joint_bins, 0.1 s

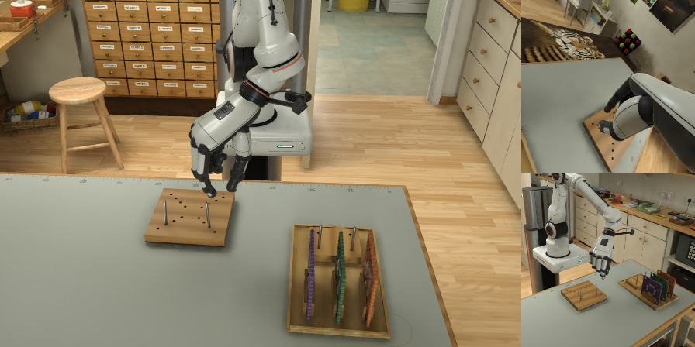R joints -9 6 113 -64 66 80, 595 -46 151, 3 -3 -100, 45 -89 4, 10, tips 21 44 176, 22 89 178, 9 62 105, -14 57 94, -30 55 85. Torso joints 455. Base. Camera 1461 37 772, -83 0 -56, 0 100 1

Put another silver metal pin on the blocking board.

122 132 122 128 135 128 18 128 128 128 128 128 128 128 128 128 128 128 128 128 128 128 128 128 128 128
